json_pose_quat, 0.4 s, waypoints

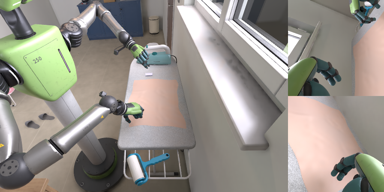R 484 27 923, 0 1 -100, 48 88 1, 42, tips 15 18 124, 24 75 126, 6 75 125, -10 40 66, -22 39 59. L 428 356 1032, 59 10 -80, -58 74 -34, 35, tips 15 -22 124, 24 -72 125, 7 -72 125, -10 -40 66, -21 -39 60. Camera 770 -387 1547, -33 64 -69, 92 38 -8
{"right": {"position": [0.484, 0.027, 0.923], "rotation": [0.000, -0.247, -0.969, -0.007], "gripper": 0.042, "thumb": [0.015, 0.018, 0.124], "index": [0.024, 0.075, 0.126], "middle": [0.006, 0.075, 0.125], "ring": [-0.010, 0.040, 0.066], "little": [-0.022, 0.039, 0.059]}, "left": {"position": [0.428, 0.356, 1.032], "rotation": [0.308, -0.351, 0.882, -0.068], "gripper": 0.035, "thumb": [0.015, -0.022, 0.124], "index": [0.024, -0.072, 0.125], "middle": [0.007, -0.072, 0.125], "ring": [-0.010, -0.040, 0.066], "little": [-0.021, -0.039, 0.060]}}

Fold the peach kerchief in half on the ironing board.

{"right": {"index": [0.024, 0.075, 0.125], "little": [-0.021, 0.039, 0.059]}, "left": {"position": [0.392, 0.356, 0.965], "rotation": [0.128, -0.489, 0.862, -0.040]}}
